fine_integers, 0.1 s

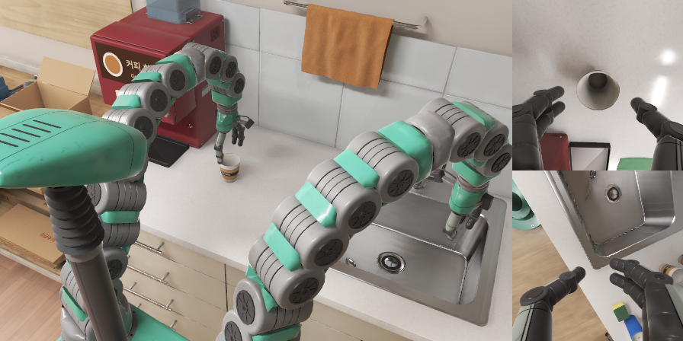R 548 -459 1170, 16 -4 -99, 96 -24 17, 32, tips 0 -25 146, 12 24 146, -12 24 146. L 659 245 1025, 0 0 -100, -99 -10 1, 89, tips 0 54 145, 12 -52 147, -12 -52 147. Camera -336 -496 1950, 65 42 -63, 55 -84 1
54799,-45911,117022,23692,18486,1607,3151,0,-2490,14560,1152,2371,14648,-1152,2370,14648,65871,24521,102550,23277,-21027,-38,8923,0,5395,14549,1152,-5228,14705,-1151,-5249,14681

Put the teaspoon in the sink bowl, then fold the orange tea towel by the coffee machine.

54807,-45904,117021,23688,18488,1598,3144,0,-2486,14566,1152,2354,14623,-1151,2354,14623,65877,24523,101750,23300,-21082,-40,8956,0,5410,14547,1152,-5183,14693,-1151,-5203,14668
